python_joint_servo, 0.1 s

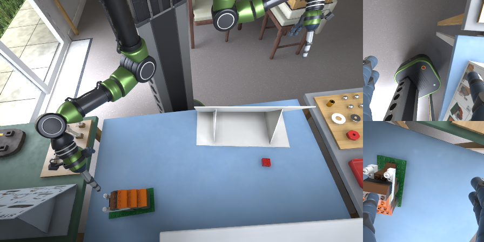R joints 77 -7 110 36 -85 118, 223 -562 186, 0 0 -100, -98 22 0, 126, tips 0 -77 145, 12 76 146, -12 75 146. L joints 54 -7 119 42 -107 105, 328 441 241, 0 0 -100, 82 -58 0, 126, tips 0 75 145, 12 -74 147, -12 -74 147. Torso joints 743. Base. Camera 634 -374 863, -46 24 -86, 60 79 -10
right.servo_j([1.351, -0.119, 1.919, 0.628, -1.482, 2.055])
right.gripper.move(0.126)
right.move_thumb(0.000, -0.077, 0.145)
right.move_index(0.012, 0.076, 0.146)
right.move_middle(-0.012, 0.075, 0.146)
left.servo_j([0.944, -0.123, 2.084, 0.736, -1.860, 1.839])
left.gripper.move(0.126)
left.move_thumb(0.000, 0.075, 0.145)
left.move_index(0.012, -0.074, 0.147)
left.move_middle(-0.012, -0.074, 0.147)
torso.move(0.743)
base.move(0.000, 0.000, 0.000)

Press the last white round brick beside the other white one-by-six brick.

right.servo_j([1.395, -0.145, 1.961, 0.641, -1.520, 2.030])
